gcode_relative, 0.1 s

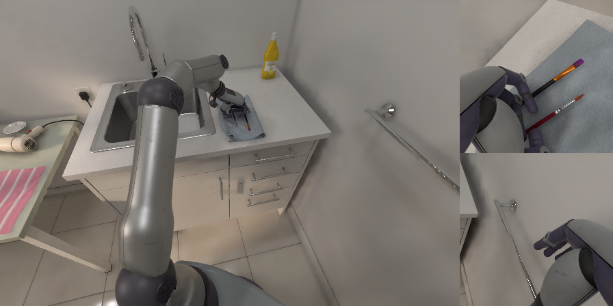R 395 -242 1225, 0 0 -100, 98 -20 0, 106, tips 16 -12 136, 28 115 137, 6 116 138, -18 116 134. L 653 323 910, 11 6 -99, -66 75 -3, 5, tips 17 -32 113, 25 -70 114, 5 -36 98, -11 -30 88. Head 27 49. Camera 40 35 1442, 59 30 -75, 45 -89 0

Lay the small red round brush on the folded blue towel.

T2 G91 G1 X0.0 Y0.0 Z3.0 A0.0 B0.0 C0.0 S4.7
